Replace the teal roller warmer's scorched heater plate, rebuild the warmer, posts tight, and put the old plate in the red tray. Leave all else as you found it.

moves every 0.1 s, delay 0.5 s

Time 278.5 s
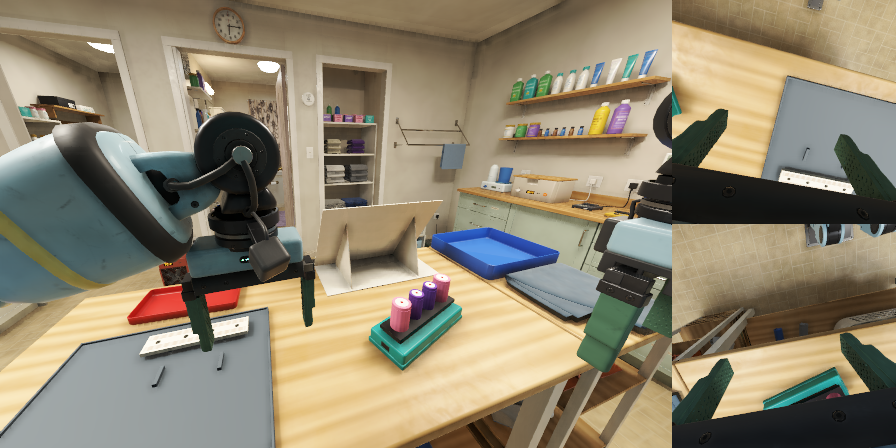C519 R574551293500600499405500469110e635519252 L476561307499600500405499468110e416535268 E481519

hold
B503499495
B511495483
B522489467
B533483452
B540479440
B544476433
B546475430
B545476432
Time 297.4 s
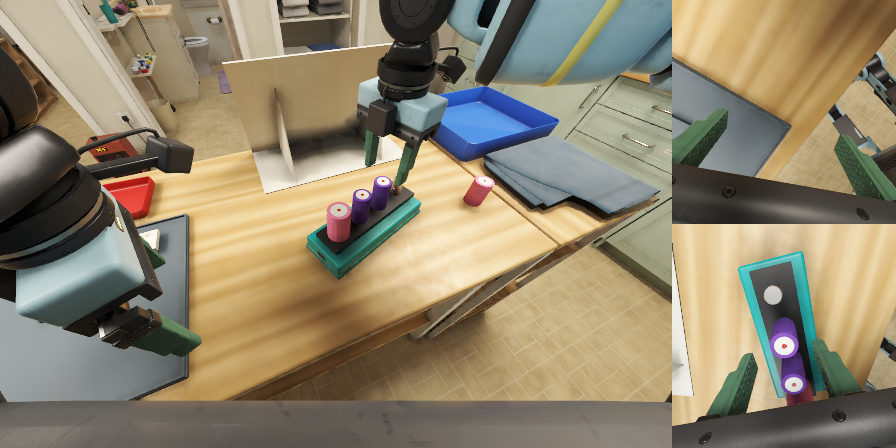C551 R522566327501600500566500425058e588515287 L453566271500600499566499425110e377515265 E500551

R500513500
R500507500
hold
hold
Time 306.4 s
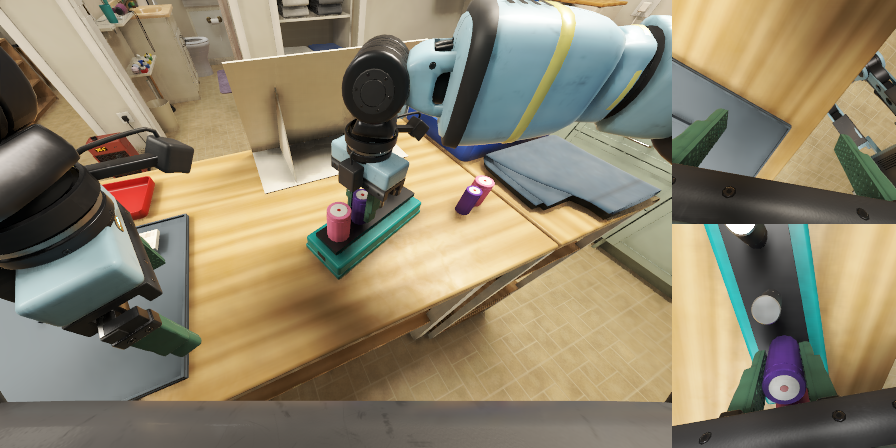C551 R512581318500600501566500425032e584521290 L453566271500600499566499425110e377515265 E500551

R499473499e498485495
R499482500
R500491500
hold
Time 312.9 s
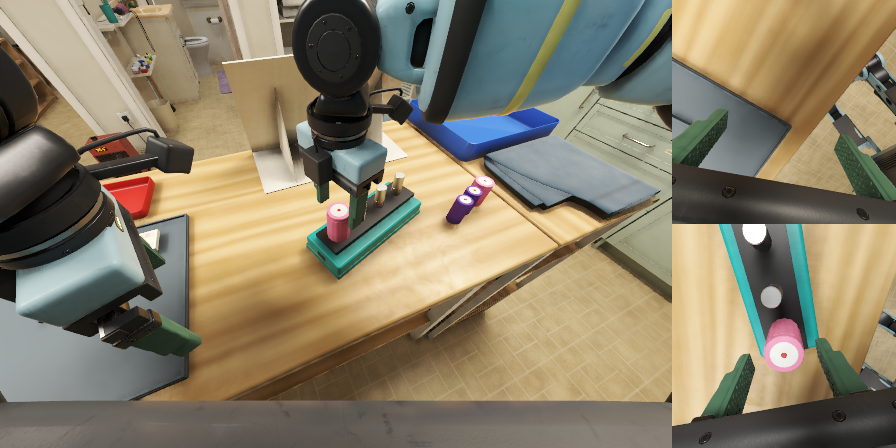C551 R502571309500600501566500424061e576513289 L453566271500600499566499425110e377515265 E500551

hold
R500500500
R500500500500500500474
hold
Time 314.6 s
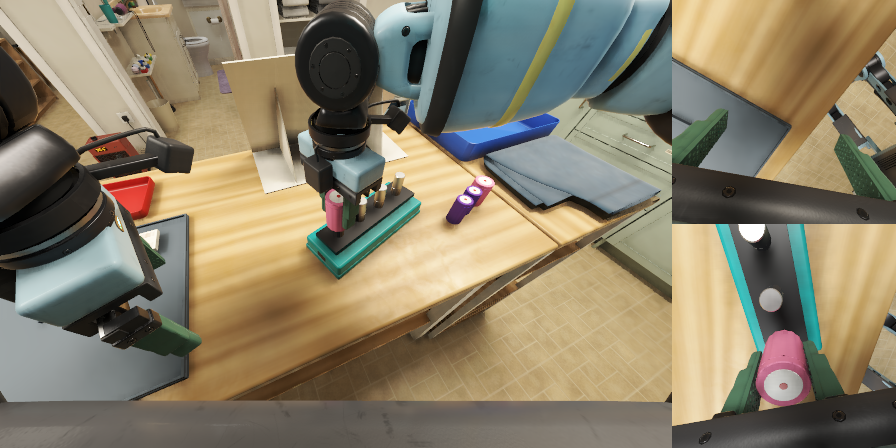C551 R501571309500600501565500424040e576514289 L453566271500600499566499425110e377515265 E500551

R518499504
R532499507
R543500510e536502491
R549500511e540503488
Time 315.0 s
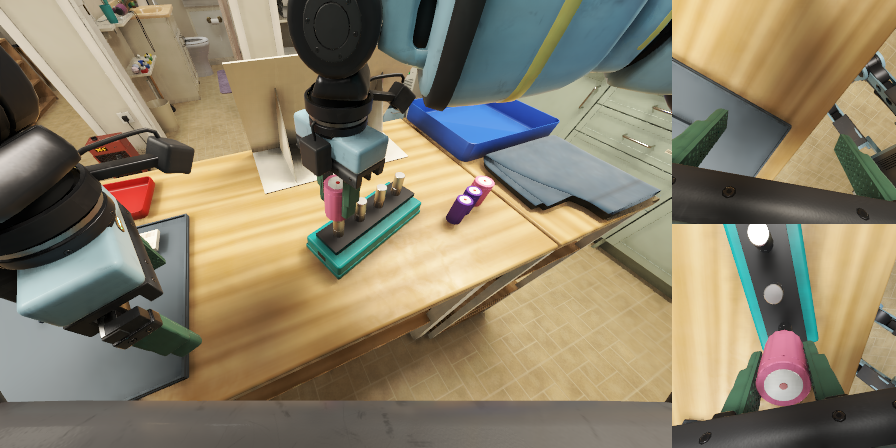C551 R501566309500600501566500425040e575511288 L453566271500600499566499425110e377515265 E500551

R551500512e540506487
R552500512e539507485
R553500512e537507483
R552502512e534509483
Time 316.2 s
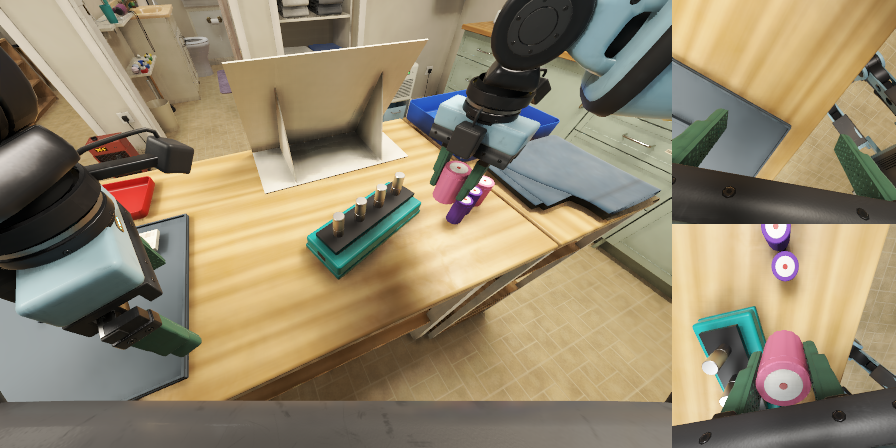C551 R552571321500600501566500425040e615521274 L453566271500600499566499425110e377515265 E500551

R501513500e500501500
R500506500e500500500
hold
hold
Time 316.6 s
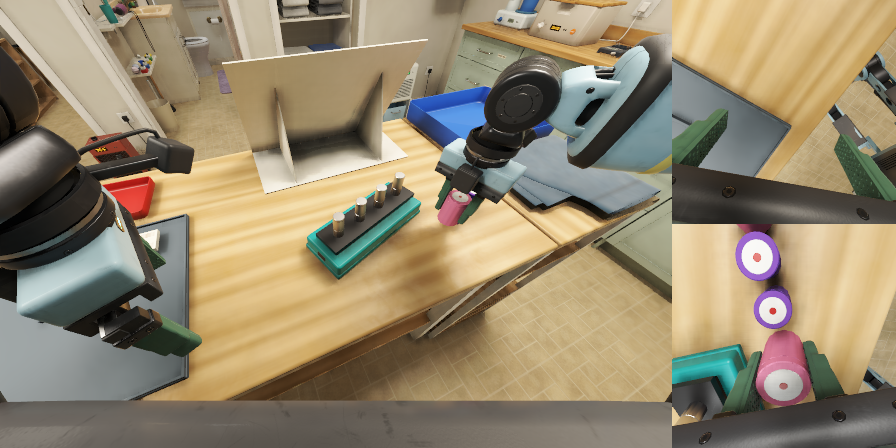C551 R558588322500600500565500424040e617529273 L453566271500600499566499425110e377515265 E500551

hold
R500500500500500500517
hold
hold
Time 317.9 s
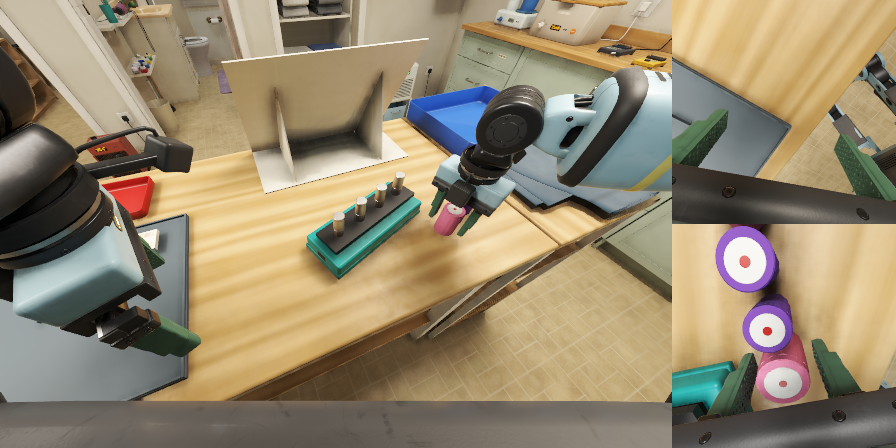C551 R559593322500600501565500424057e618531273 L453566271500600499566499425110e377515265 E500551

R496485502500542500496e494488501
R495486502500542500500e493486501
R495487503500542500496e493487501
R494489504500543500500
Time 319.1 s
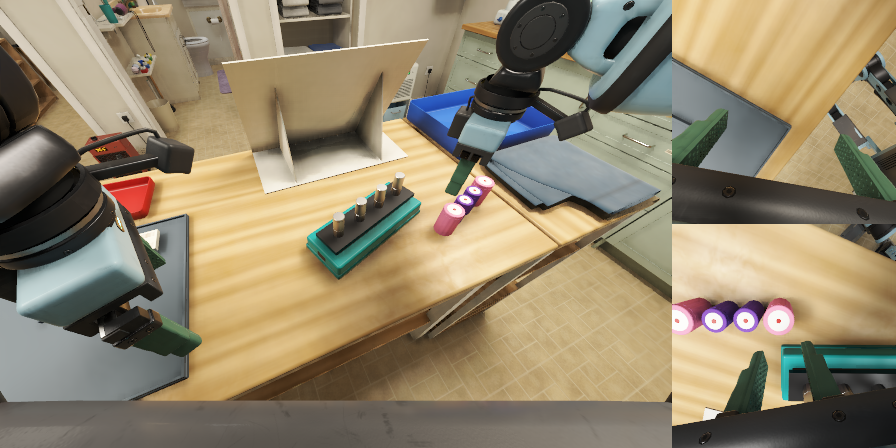C551 R554570324500600500435500424036e612517274 L453566271500600499566499425110e377515265 E500551

R485500506500543500500e484491505
R486500506500543500500e485493505
R486500507500542500500e484493505
R485500507500542500500e484493504
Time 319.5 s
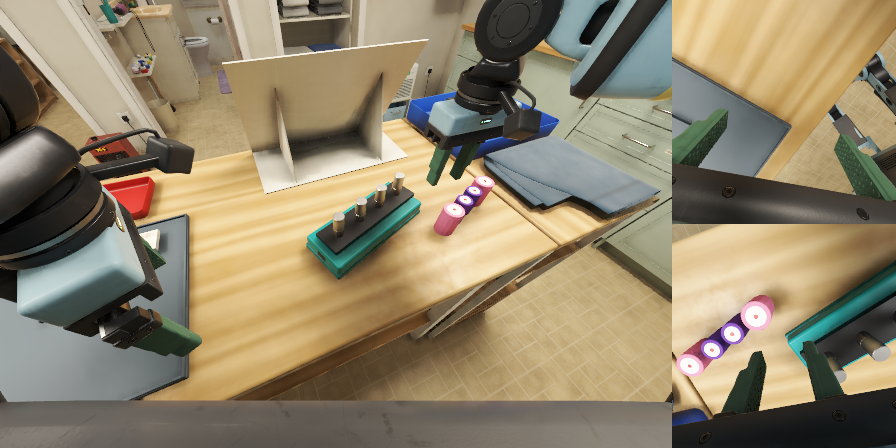C551 R548569327501600500403500477039e606513277 L453566271500600499566499425110e377515265 E500551

R486500507501543500500
R486500506501543500500e488502506
R486500506500542500500
R487500506500539501500
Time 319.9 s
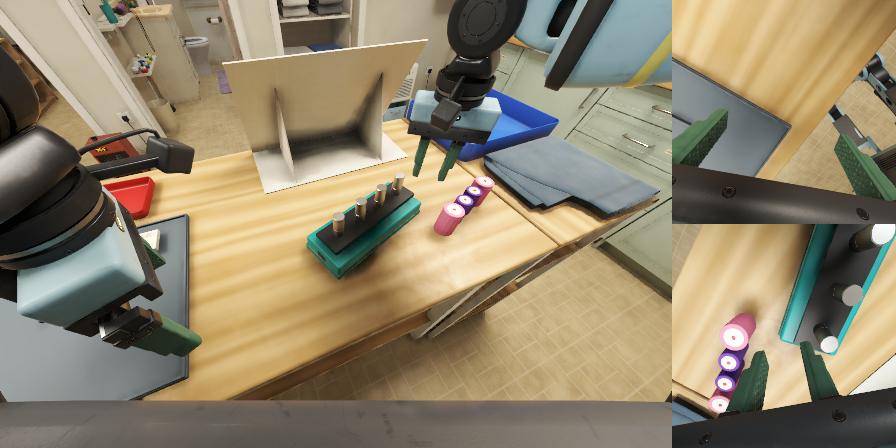C551 R541569330500600499412501547034e597508280 L453566271500600499566499425110e377515265 E500551

R489500506501534500500
R493500503500520500500
R498500501500507500500
hold
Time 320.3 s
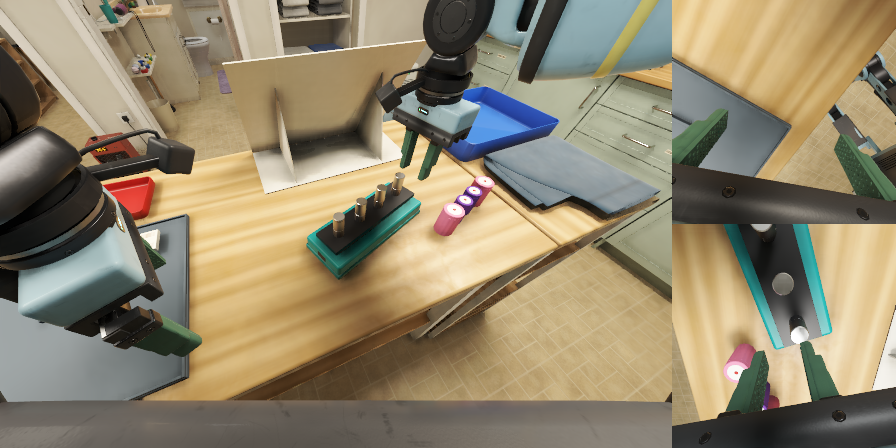C551 R535569333500600500449500586034e592507282 L453566271500600499566499425110e377515265 E500551

hold
R502508500500500500503
R503516500e503504501
R503521499500500500496e503506502
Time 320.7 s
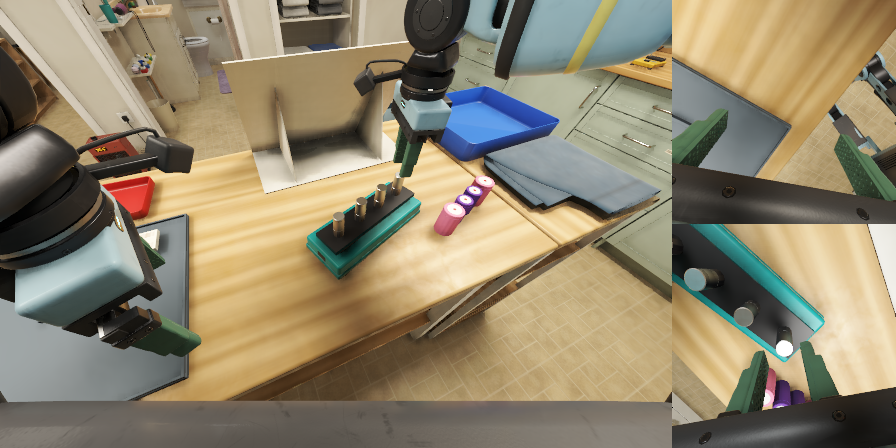C551 R531569336500600500494500600034e587507283 L453566271500600499566499425110e377515265 E500551

R501520499e502507503
R500519500e501507503
R500515501
R500509500
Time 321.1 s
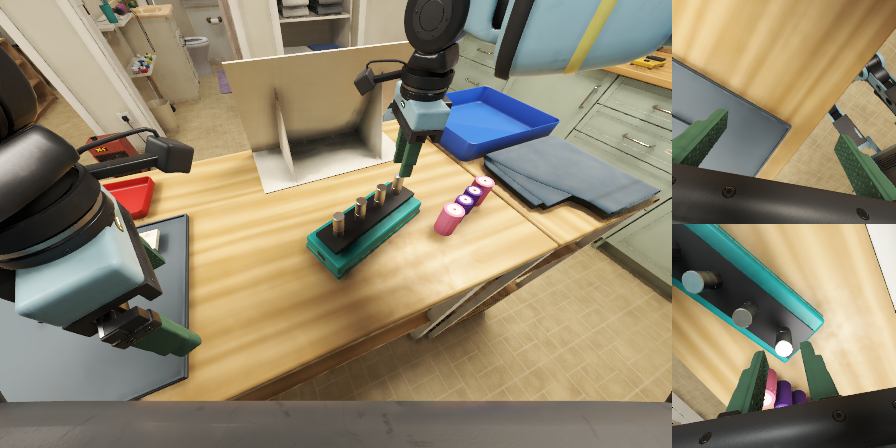C551 R532571336500600500495500600037e588508284 L453566271500600499566499425110e377515265 E500551

hold
hold
R500500500500500500480
hold
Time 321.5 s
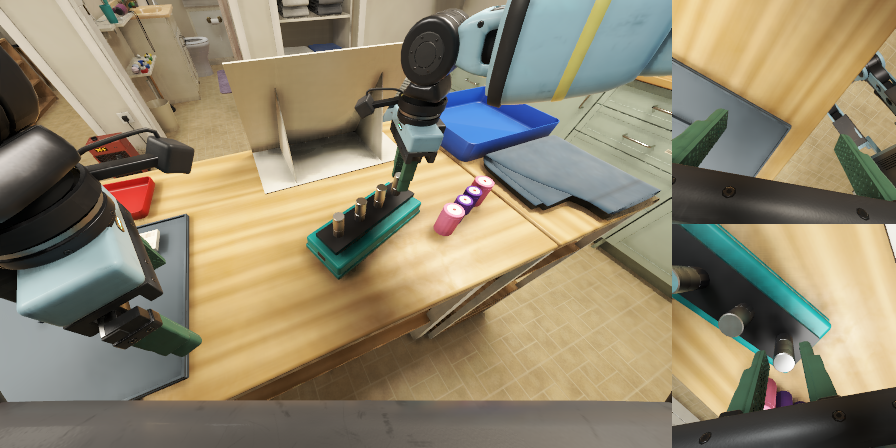C551 R532578336500600500495500600032e588510284 L453566271500600499566499425110e377515265 E500551

hold
hold
R500500500500496500500
R500500500500477500500
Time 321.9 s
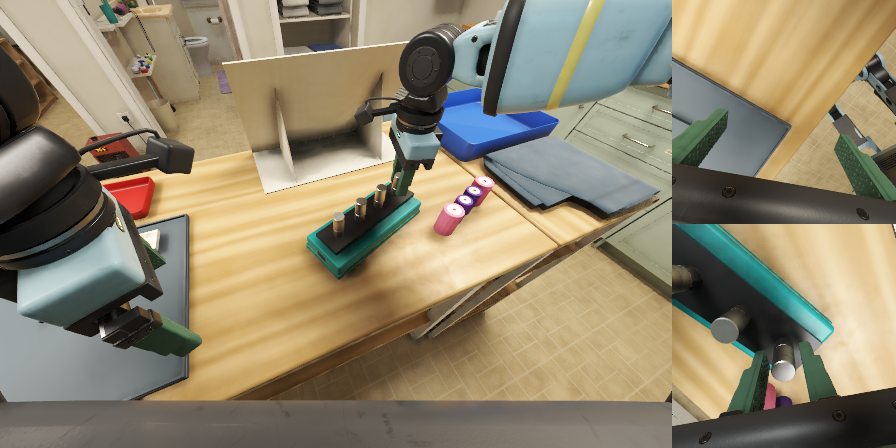C551 R532581336500600500495500600032e589511285 L453566271500600499566499425110e377515265 E500551

R500500500500456500490e503509503
R500500499500446500500
R500500499500444500500e503508502
R500500499500443500500
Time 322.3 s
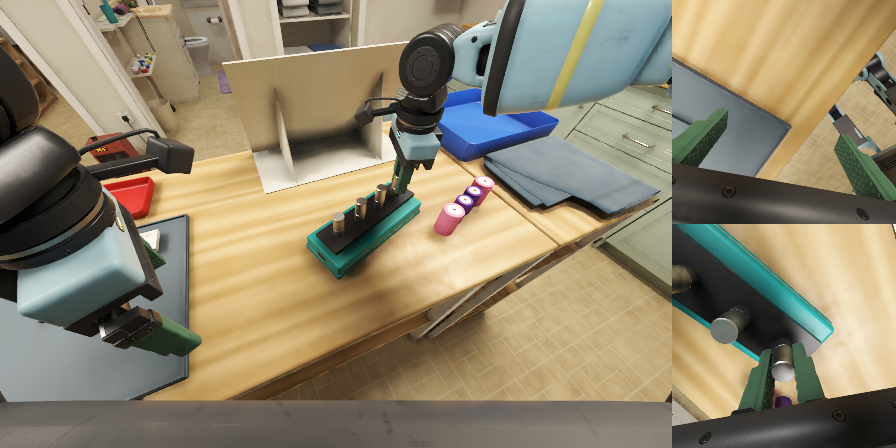C551 R532581336500600500494500600019e588511285 L453566271500600499566499425110e377515265 E500551

R500500498500443500500e501507503
R500500498500444500500
R500500498500444500500
R501500498500443500500e502507502
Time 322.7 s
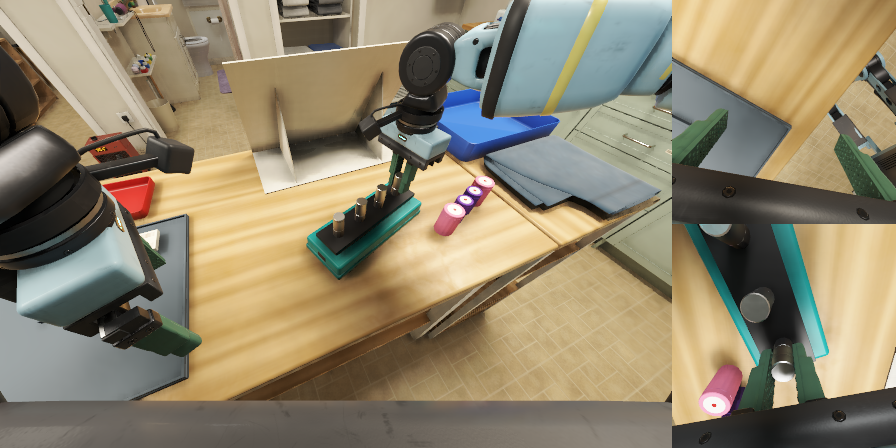C551 R532581335500600500436500577019e590515285 L453566271500600499566499425110e377515265 E500551

R501500498500443500500
R501500498500444500500
R502500499500444499500e502506501
R502500499500444499500
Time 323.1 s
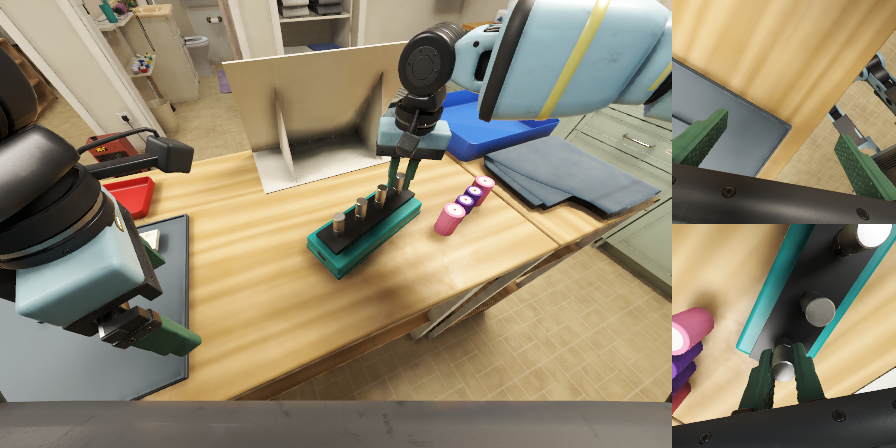C551 R532581335500600500400500494019e591519287 L453566271500600499566499425110e377515265 E500551

R502501500500444500500e503505500
R503501500500444500500
R503500500500444500500
R503500501500444500500e503505500
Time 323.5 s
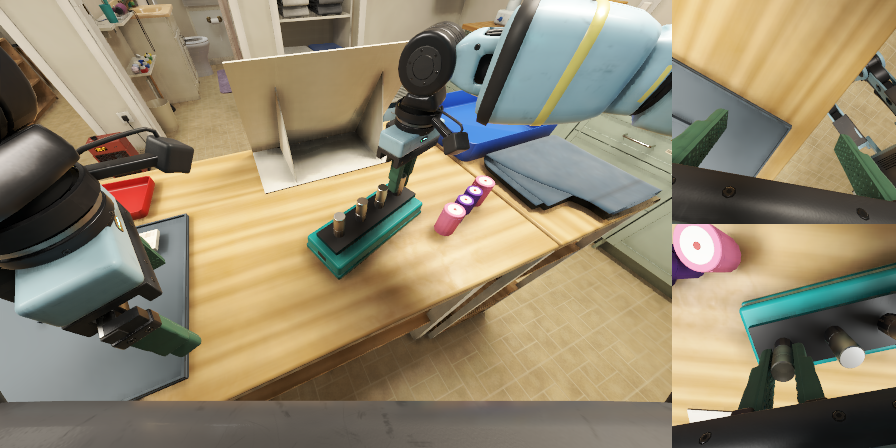C551 R532580335500600500430500429019e592521287 L453566271500600499566499425110e377515265 E500551

R503500502500444500500
R503500502500444500500e502504500
R503500502501444500500
R502500503500444500500
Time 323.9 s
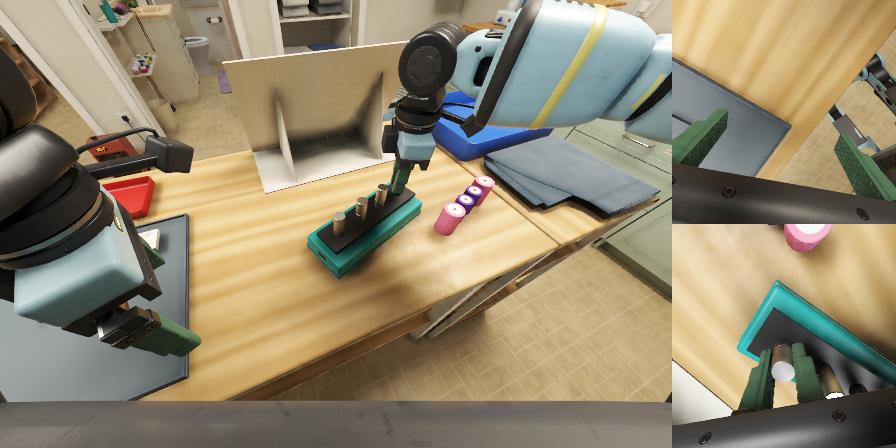C551 R532580335500600500516500401019e593525288 L453566271500600499566499425110e377515265 E500551

R502500503500444500500e500505501
R501500504501444500500
R501500504501448500500e501503500
R500500504500467500500e498501501
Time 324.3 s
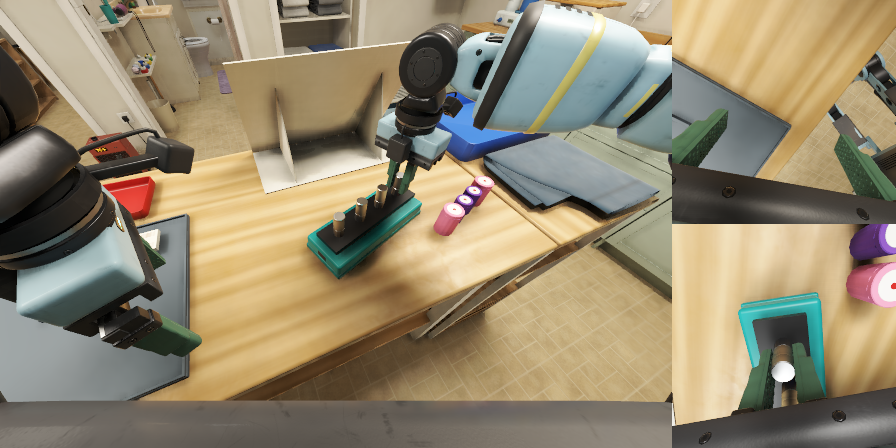C551 R532581335500600500578500437019e593526288 L453566271500600499566499425110e377515265 E500551

R500500503500488500500e499499500
hold
hold
R500501501500500500500
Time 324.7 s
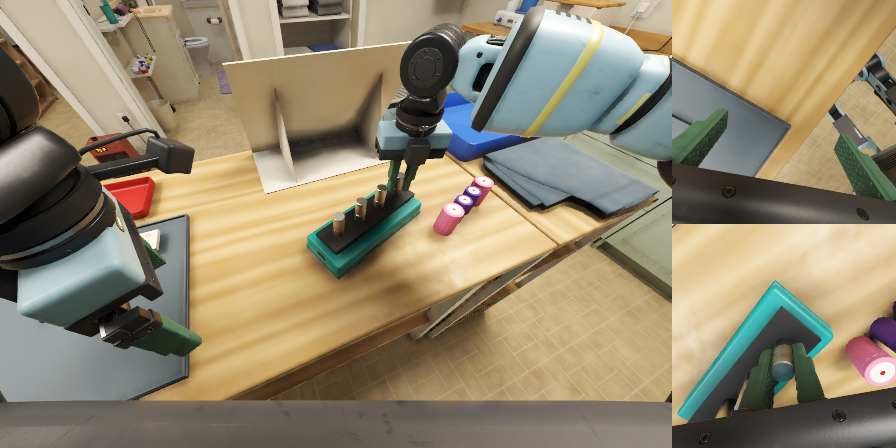C551 R532581336500600500599500514019e594529289 L453566271500600499566499425110e377515265 E500551

hold
hold
hold
R500500500500500500500
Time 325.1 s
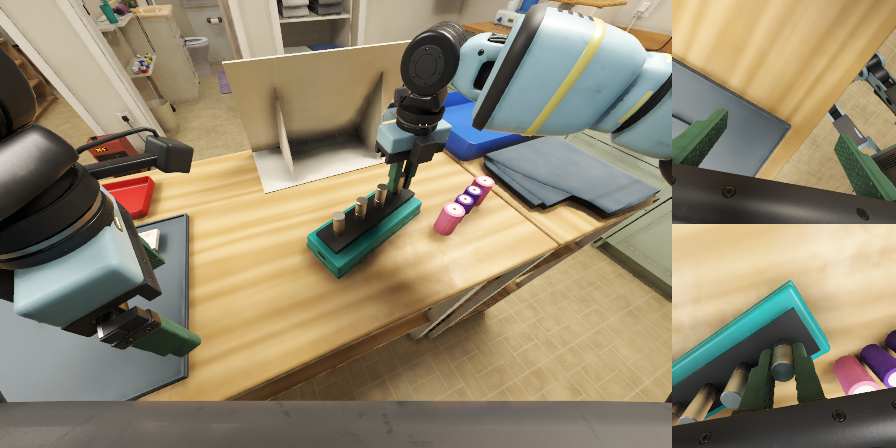C551 R532580335500600500594500534019e594529289 L453566271500600499566499425110e377515265 E500551

hold
hold
hold
R500500500500500500515
R500500500500500500510
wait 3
R500500501500514500500
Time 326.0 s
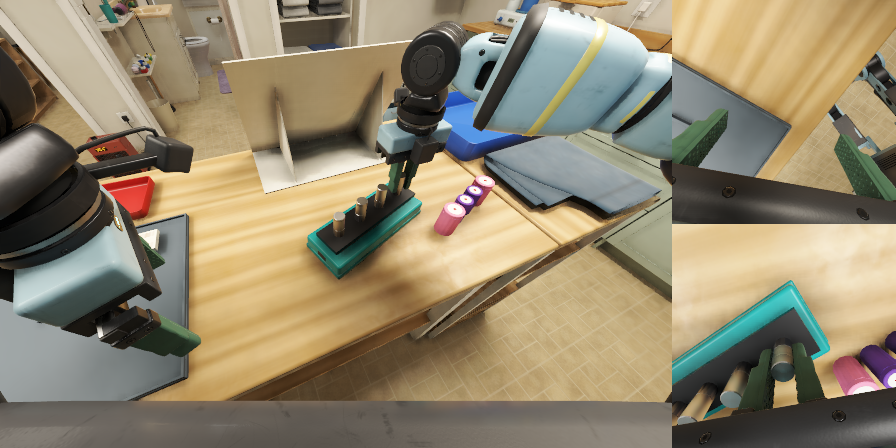C551 R532580335500600500594500535019e594529288 L453566271500600499566499425110e377515265 E500551

R499501502500535500500
R499501503500549500500e498497500
R499500502500554500500
R500499500501555500500e501493498
R500500499501556500500
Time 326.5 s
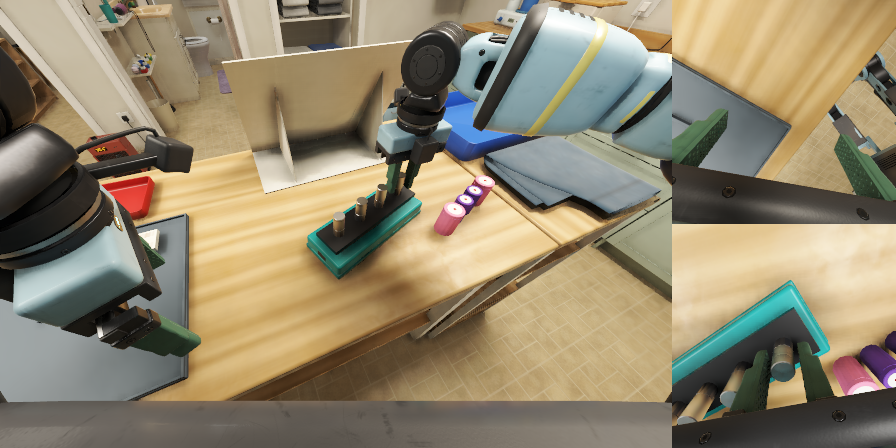C551 R532580335500600500596500527029e594529288 L453566271500600499566499425110e377515265 E500551

R500500500500556500500e499494499
R500501500499556500500
R500499501500556500500e498493499
R500500500500557500500
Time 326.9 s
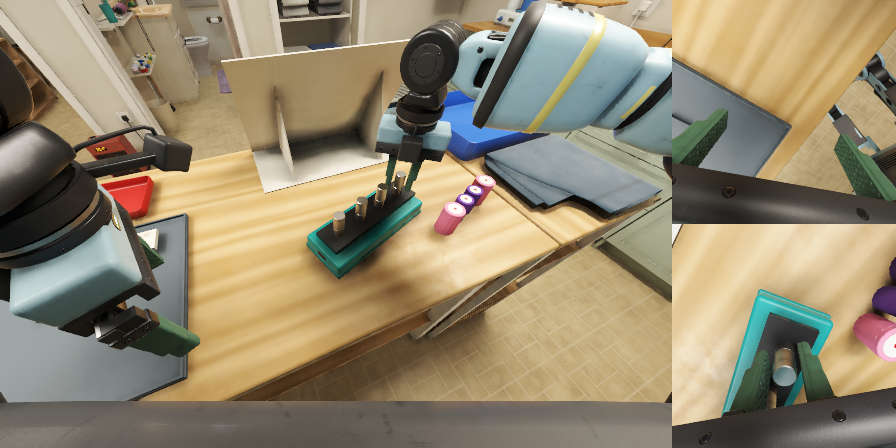C551 R532580336500600500593500462029e593528288 L453565271500600499566499425110e377515265 E500551

R500500500500557500500e499492498
R500500500500556500500
R500500500500556500500e497492499
R500501500500556500500
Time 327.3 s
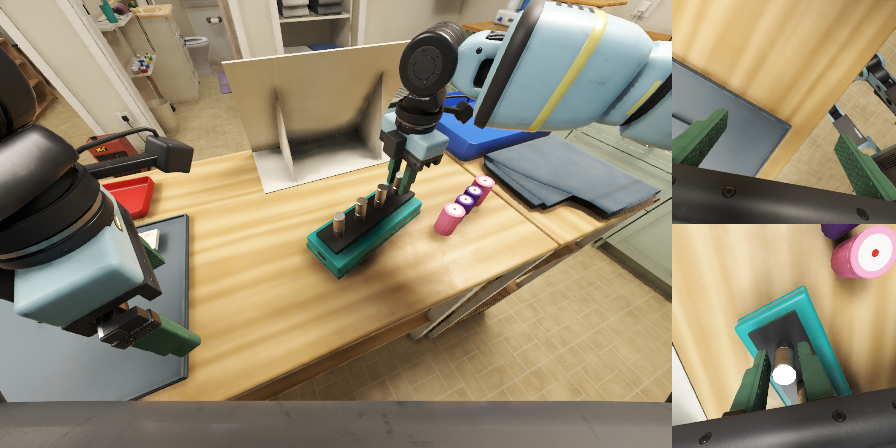C551 R533580335501600500535500406029e593526288 L453566271500600499566499425110e377515265 E500551

R500500500500556500500
R500500500500556500500e498492498
R500499500500556500500
R500499500500556500500e498490497
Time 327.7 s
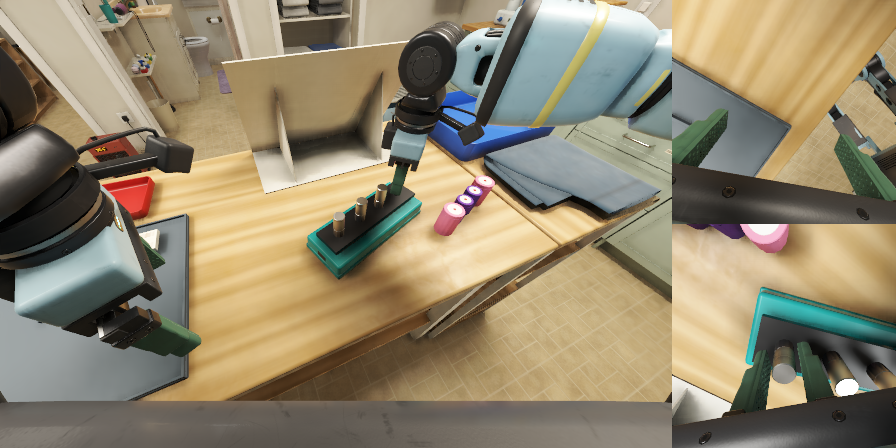C551 R532580335501600500454500411029e592523287 L453566271500600499566499425110e377515265 E500551

R500500500500556500500
R500500500500557500500
R501500500500557500500e499492497
R501500500500556500500
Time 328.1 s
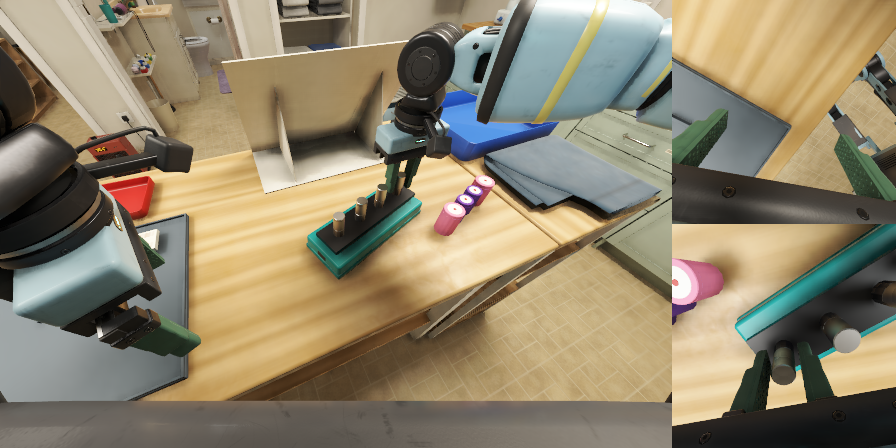C551 R532580335501600500403501474029e591520287 L453565271500600499566499425110e377515265 E500551

R500500499500556500500e497490497
R499501499500556500500
R500500500501546500500e497491497
R500500500500524500500
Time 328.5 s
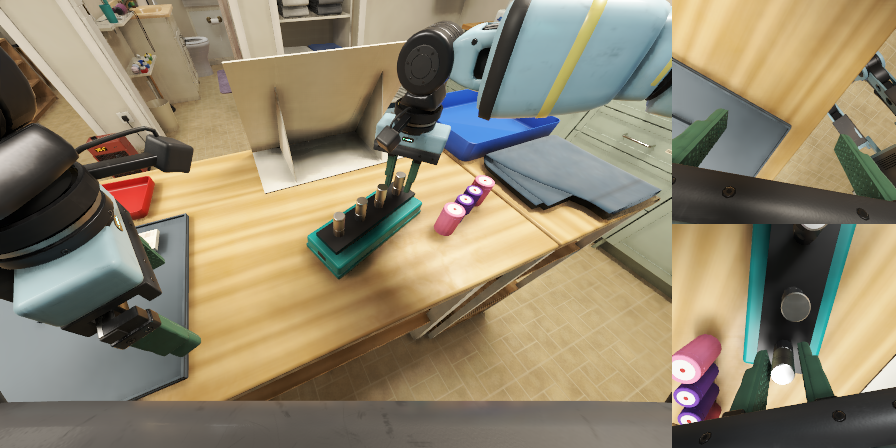C551 R532580335500600499416501555029e590517286 L453566271500600499566499425110e377515265 E500551

hold
hold
R500500500500500500487
hold
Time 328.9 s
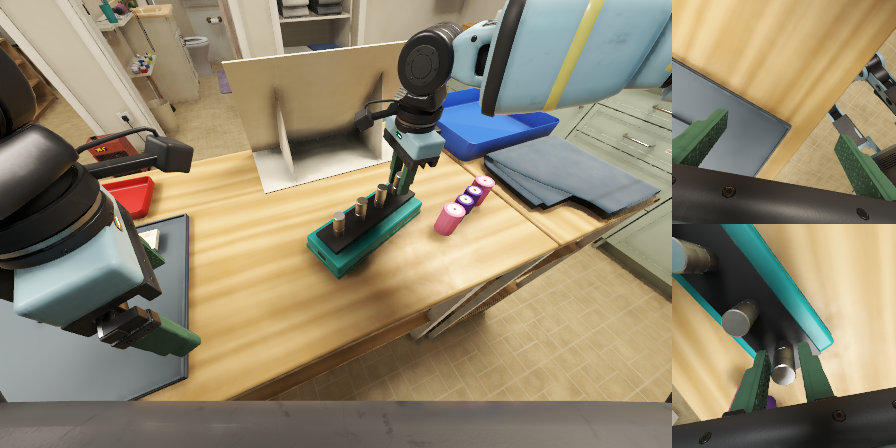C551 R532580335500600500489500599029e589512285 L453565271500600499566499425110e377515265 E500551

hold
hold
R500500500500489500500
R501500500500467500496
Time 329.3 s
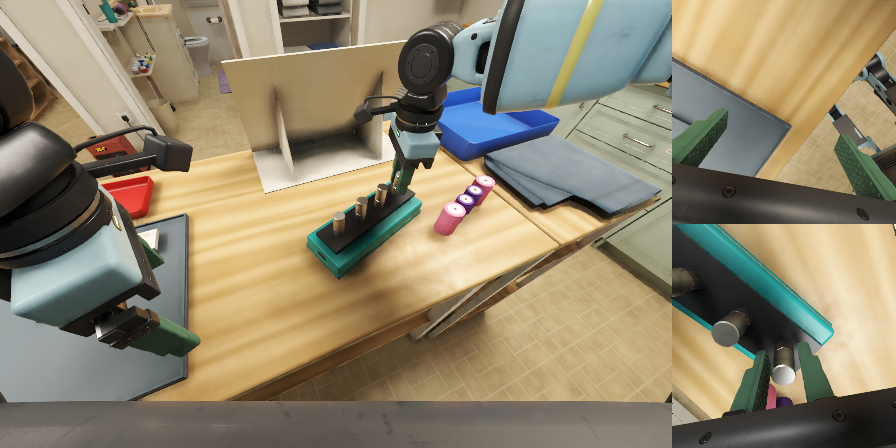C551 R532580335500600499495501600029e588511285 L453565271500600499566499425110e377515265 E500551

R501500500500451500500e504507502
R501500500500445500500
R501500500500444500500e502508503
R501500500500444500500
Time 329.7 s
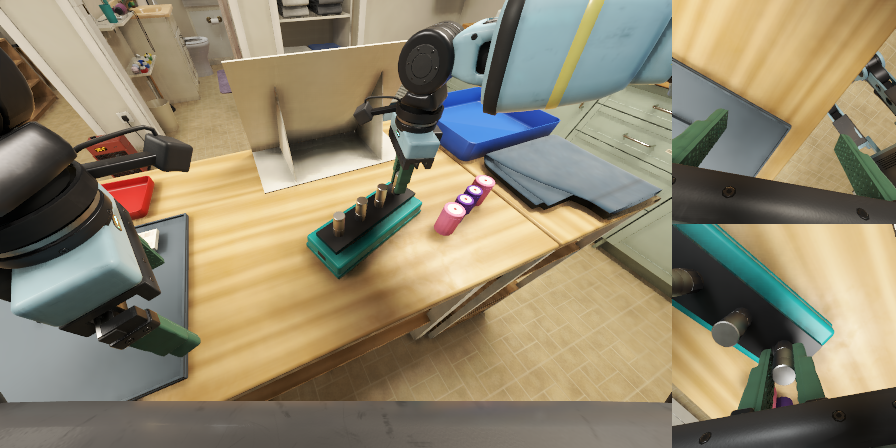C551 R532580335500600500493500600020e588511285 L453565271500600499566499425110e377515265 E500551

R501500500500444500500e503508502
R501499500500444500500
R501499500500443500500e502507502
R501499500500443500500
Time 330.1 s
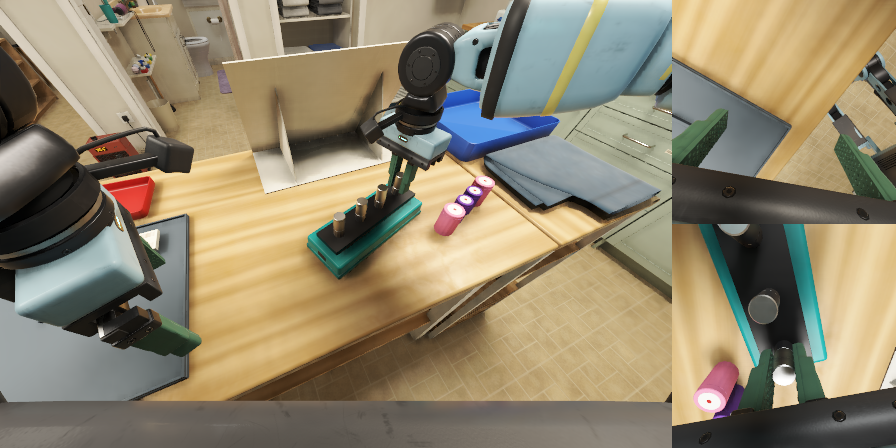C551 R532580335500600500423500564020e590515286 L453566271500600499566499425110e377515265 E500551

R501500500500444500500e502508502
R501500500500444500500
R501500500500444500500e501504501
R501499500500444500500
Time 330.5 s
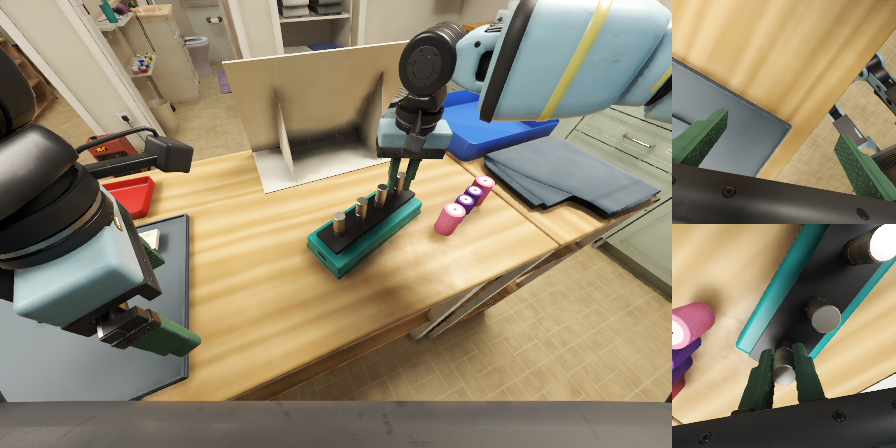C551 R532580335500600500400500496020e591518286 L453566271500600499566499425110e377515265 E500551

R500499500500444500500
R500499500500444500500e501505501
R500499500500444500500
R500499500500444500500
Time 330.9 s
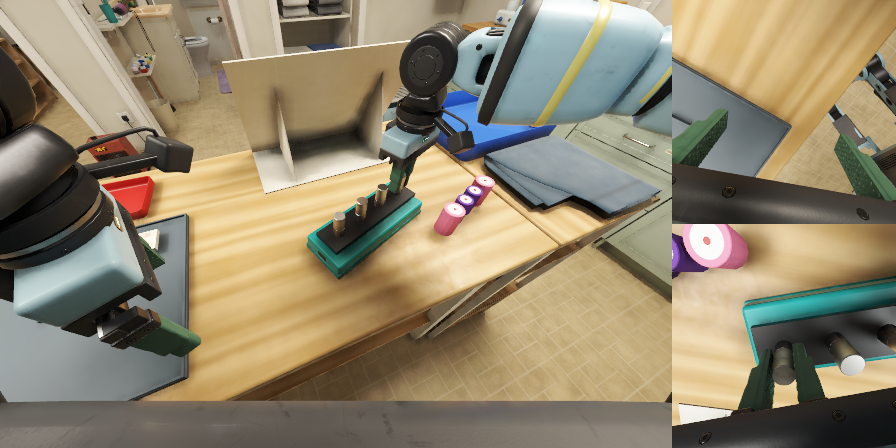C551 R533580335500600500444500417020e593522287 L453566271500600499566499425110e377515265 E500551

R500499500500443500500e500504501
R501499500501443500500
R501499500501444500500
R500499500500444500500e500505501
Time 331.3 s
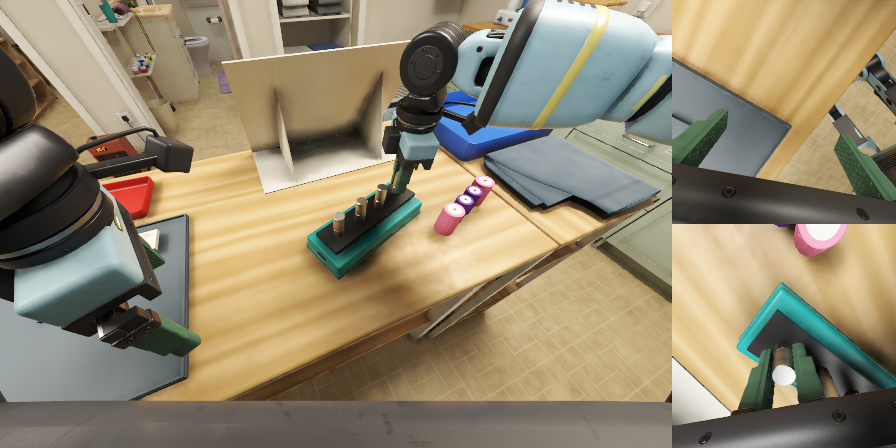C551 R533580335500600500524500403020e593525288 L453566271500600499566499425110e377515265 E500551

R500499500500444500500
R500499500500444500500e501504500
R501499500500454500500
R501499500500476500500
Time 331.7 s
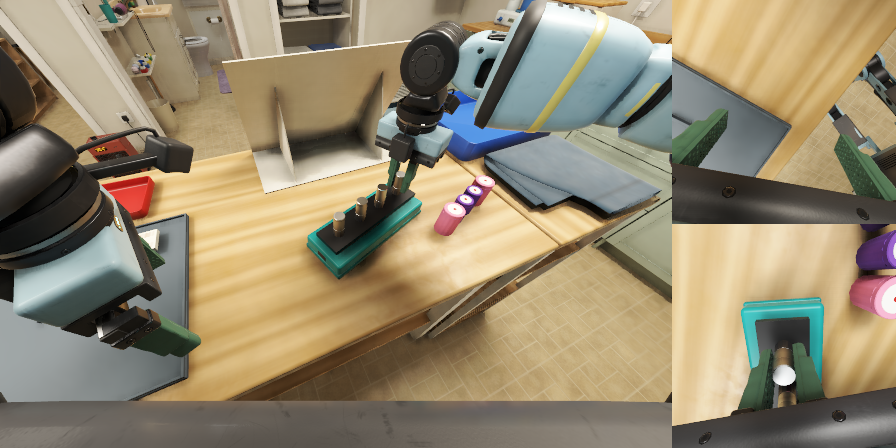C551 R533580336500600500583500444020e594526288 L453566271500600499566499425110e377515265 E500551

R500499500500493500500
hold
hold
hold
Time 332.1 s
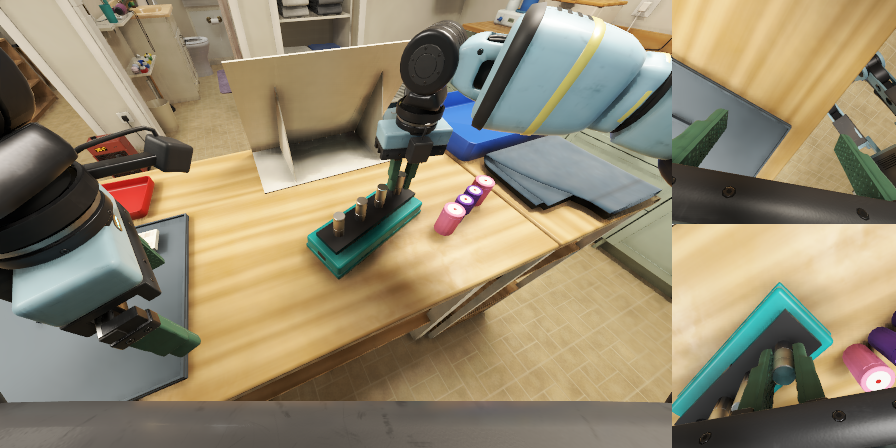C551 R532580336500600500598500521020e593528288 L453565271500600499566499425110e377514265 E500551

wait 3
R501499500500500500514
R501499500500500500510
R500499500
hold
R499500500500510500500
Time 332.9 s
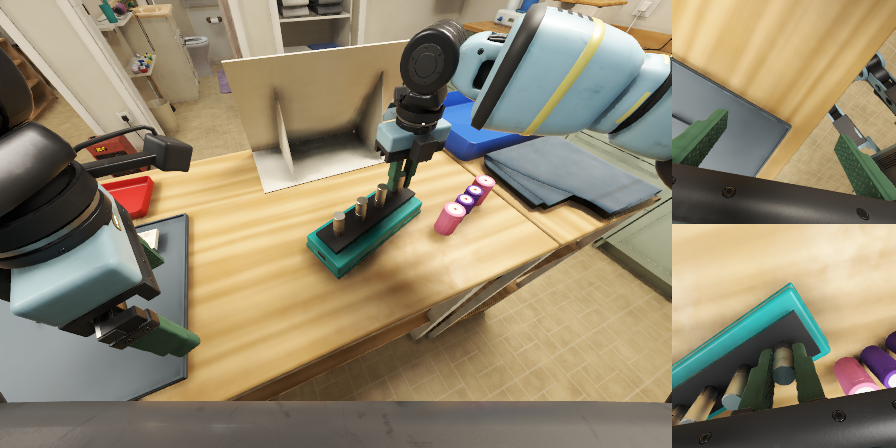C551 R532580336500600501594500533020e593529288 L453565271500600499566499425110e377515265 E500551

R500500500500532500500e500495499
R500500500500549500500
R500500500500556500500e499493499
R500500500500557500500
